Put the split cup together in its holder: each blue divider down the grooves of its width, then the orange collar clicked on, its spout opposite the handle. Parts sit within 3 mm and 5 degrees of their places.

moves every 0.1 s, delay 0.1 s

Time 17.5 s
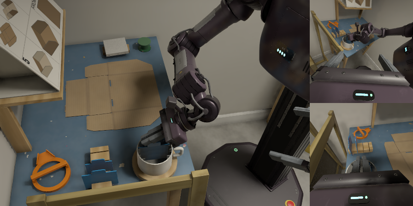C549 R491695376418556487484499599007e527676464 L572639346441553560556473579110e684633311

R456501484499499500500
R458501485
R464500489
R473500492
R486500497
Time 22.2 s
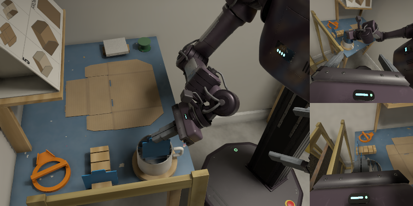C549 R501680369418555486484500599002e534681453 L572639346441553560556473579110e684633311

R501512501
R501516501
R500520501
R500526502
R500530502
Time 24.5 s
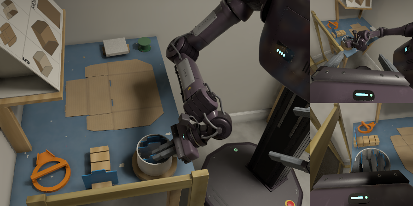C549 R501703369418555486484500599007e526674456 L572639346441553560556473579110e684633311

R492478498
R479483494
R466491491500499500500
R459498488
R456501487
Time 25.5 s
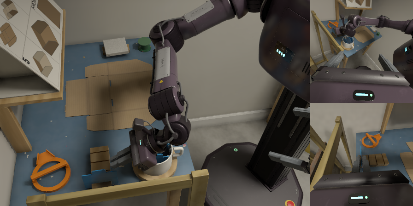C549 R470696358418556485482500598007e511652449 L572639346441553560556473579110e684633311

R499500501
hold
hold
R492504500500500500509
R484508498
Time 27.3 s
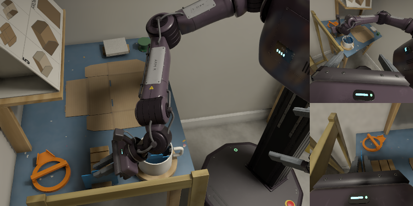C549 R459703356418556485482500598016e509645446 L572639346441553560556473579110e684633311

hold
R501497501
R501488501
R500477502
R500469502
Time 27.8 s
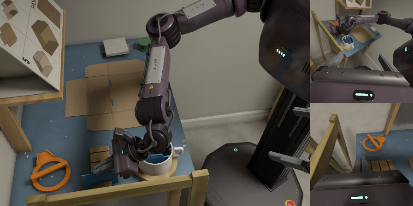C549 R459701356418556485482500598002e509645447 L572639346441553560556473579110e684633311

R501465502
R503459502
R506457504
R518465509e510522495
R529476514e523546495
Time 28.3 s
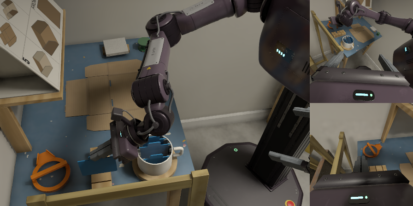C549 R461681356419556485482500598002e509646447 L572639346441553560556473579110e684633311

R536487520e536561499
R540496525e539557507
R542500527500502501500e534543515
R543501525e527531518
R541505520e523522514
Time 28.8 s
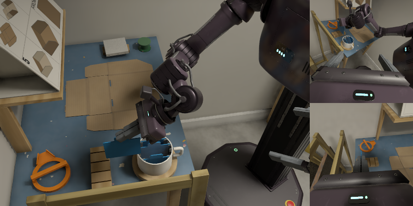C549 R480674367418556485482501598002e527674450 L572639346441553560556473579110e684633311

R539510513e519516510
R535512508e514511507
R528512506e510508505
R517507504e506504502
R507502502e502501500
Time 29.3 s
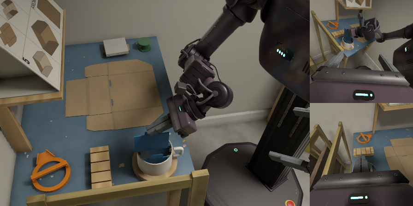C549 R499679374418555486483500599002e537683456 L572639346441553560556473579110e684633311

Re500500499
hold
R500500502
R500505502500501499500
R500511502
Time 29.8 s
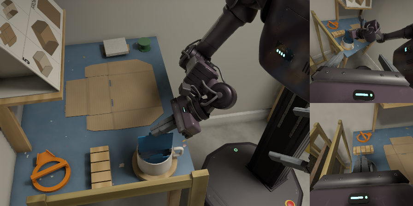C549 R500680374418556486483500599002e537683457 L572639346441553560556473579110e684633311

R500516502
R500519501
R500524501
R500529501
R501529501
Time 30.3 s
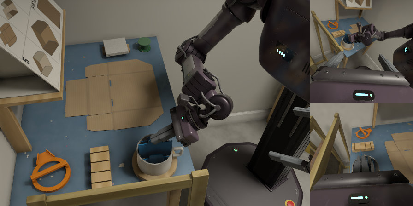C549 R500691374418556487484500599002e533681460 L572639346441553560556473579110e684633311

R501526501
R500519502
R500511502
R501505502
hold
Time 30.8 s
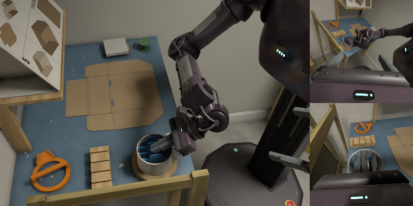C549 R500702374418556487484500599002e527676461 L572639346441553560556473579110e684633311

hold
R500501501
R500501501500500500514
R500501501500500500507
hold
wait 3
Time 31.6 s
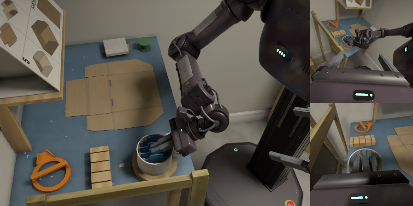C549 R500703375418556487484500599007e527676461 L572639346441553560556473579110e684633311

R501498502
R501489501
R498477501
R486478500500498500500
R470485499500496501500
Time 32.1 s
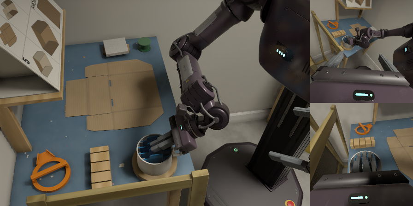C549 R500698374418556486484500599007e529678461 L572639346441553560556473579110e684633311

R458492497500494501500
R453497497500493500500e453442512
R451499498500494500500e454431516
R451499499499494500500e466433515
R452499499499493500500
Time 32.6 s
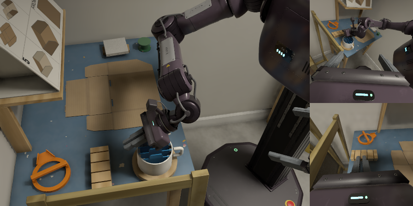C549 R478694372419555479474499597007e511655466 L572639346441553560556473579110e684633311

R451499498499493500500
R452501497500493500500
R452504497500492500500
R453509497499492500500
R454514498499493500500
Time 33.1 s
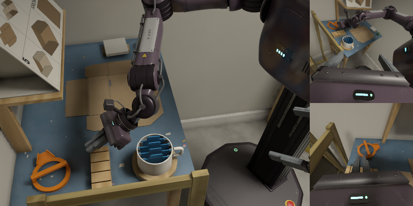C549 R450695370423555469462500593007e504635470 L572639346441553560556473579110e684633311

R457519497500493500500
R459522497500493501500
R466521497499495501500
R474517498500496500500
R486510499500497500500
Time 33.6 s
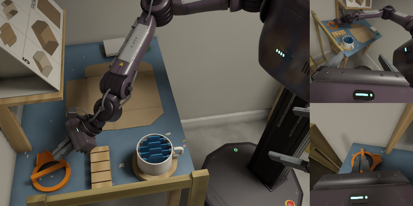C549 R426705368426554460452500588007e504636463 L572639346441553560556473579110e684633311

hold
R502501500
hold
R501501500500500500533
R498504499
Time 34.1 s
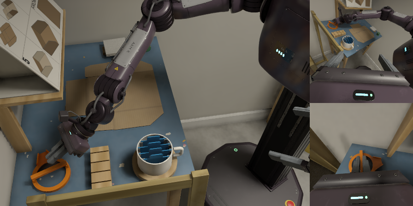C549 R422707367427554458450500587007e504638460 L572639347441553560556473579110e684633311

R495507497
R493509496
R493510496
R495512497
R497513499
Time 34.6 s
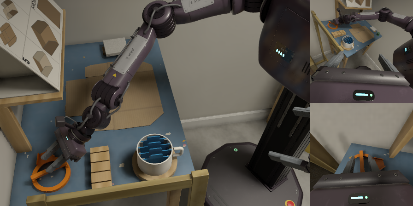C549 R419712365427554458450500587040e506641454 L572639346441553560556473579110e684633311

R499512500
R501512501
R501508501
R501503502
hold
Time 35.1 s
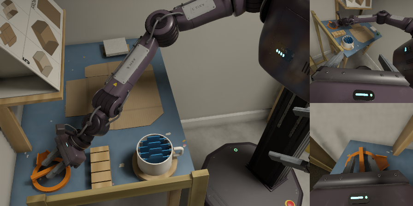C549 R418719364427554458450500587040e508645449 L572639346441553560556473579110e684633311

hold
R501499501500500500460
hold
hold
hold
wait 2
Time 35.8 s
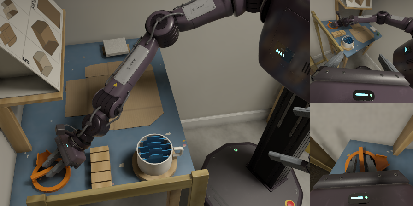C549 R418719364427554458450500587022e508645449 L572639346441553560556473579110e684633311

hold
hold
R501498501
R502489502
R503478502
R513472503500495500500
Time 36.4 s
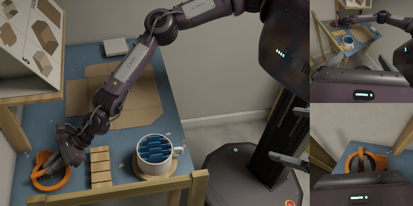C549 R418716364427554458450500587013e507644450 L572639346441553560556473579110e684633311

R527470503500488500500
R535469505500485500500
R540469505499483500500
R542469505500483500500
R543470504500483500500
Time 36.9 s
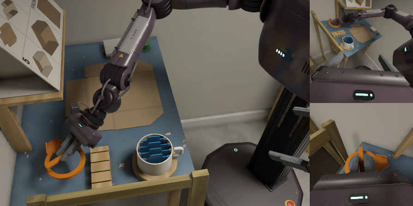C549 R435700366439554442431500572013e504633471 L572639347441553560556473579110e684633311

R544473504500482500500e505483531
R545478505500482499500e506486527
R543485505500482499500e506490522
R542493505500482500500
R542497505500482500500
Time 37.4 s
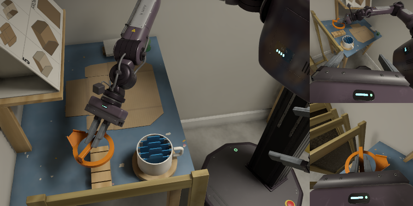C549 R458688369461554425411500546013e506625488 L572639347441553560556473579110e684633311

R543499505500482500500
R543500506500482500500
R543500506500482500500
R542499506500483499500
R542499506500483499500
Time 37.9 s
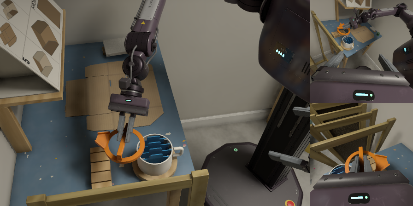C549 R482688372488554417401499514013e510624498 L572639347441553560556473579110e684633310

R542500507500483500500
R541500507500483500500e502496504
R531504505500487500500
R519509503500492500500
R510509502500496499500
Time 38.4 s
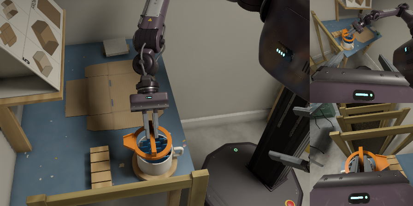C549 R501689375512555417401500486013e512623502 L572639347441553560556473579110e684633311

hold
hold
hold
R500505501
R500512501500501501500
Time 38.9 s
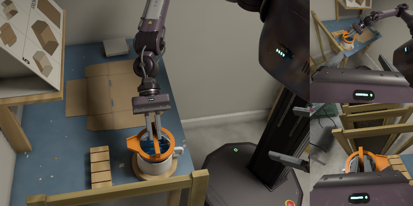C549 R503691375514554417401500484013e512623501 L572639347441553560556473579110e684633311

R501513500
R501510500
R500508501
R501507501
R501506501
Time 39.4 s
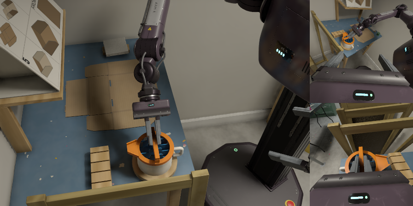C549 R503697375513555417401500485013e511625500 L572639347441553560556473579110e684633311

R501505501
hold
hold
R501501501
R501499501
R501497501
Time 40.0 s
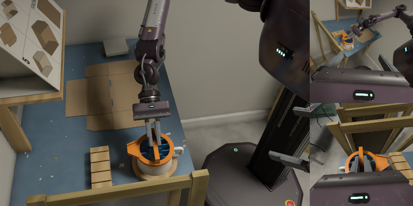C549 R503698375513554417401500485013e511626499 L572639347441553560556473579110e684633311

R501495501
R501495501
hold
hold
hold
R500501501
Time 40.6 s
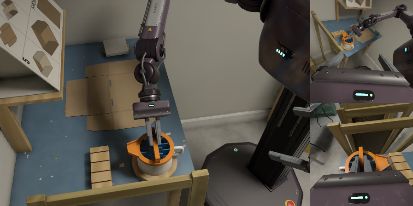C549 R503697375513555417401500485013e511626500 L572639347441553560556473579110e684633311

R500503501
R501503501
hold
hold
R501501501500500500537
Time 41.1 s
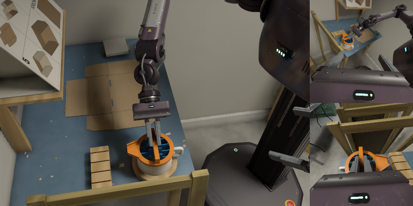C549 R503698375513554417401500485013e511626499 L572639347441553560556473579110e684633311

hold
hold
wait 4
R501500501
hold
hold
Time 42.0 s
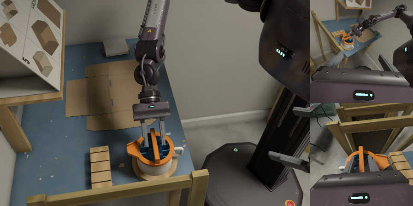C549 R503699375513555417401500485047e511626499 L572639346441553560556473579110e684633311

R500494503
R500484506
R499476510
R498472516
R498470520
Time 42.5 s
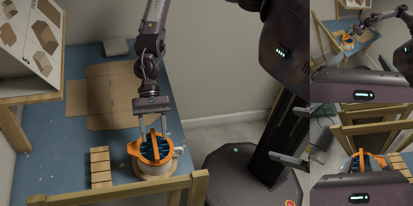C549 R502693378513554417401500485050e513624503 L572639346441553560556473579110e684633311

R498469523
R498471523
R498476519
R499484512
R500493505
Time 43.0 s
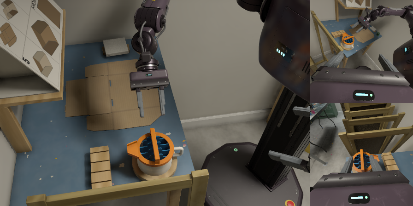C549 R500677389512554417401500485050e522621515 L572639347441553560556473579110e684633311

hold
hold
hold
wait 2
R502500501
hold
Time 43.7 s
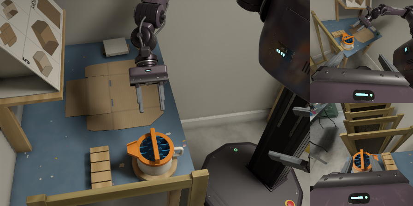C549 R500676390513554417401500485050e523621516 L572639347441553560556473579110e684633311

hold
hold
hold
hold
hold
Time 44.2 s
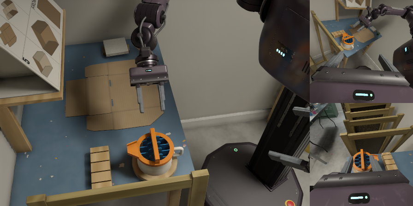C549 R500676390513554417401500485050e523621516 L572639347441553560556473579110e684633311

hold
hold
hold
hold
hold
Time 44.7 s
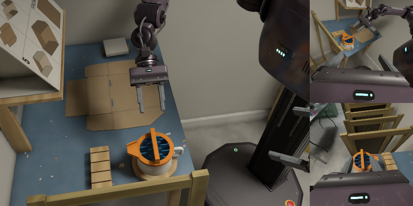C549 R500676390513554417401500485050e523621516 L572639347441553560556473579110e684633311

done
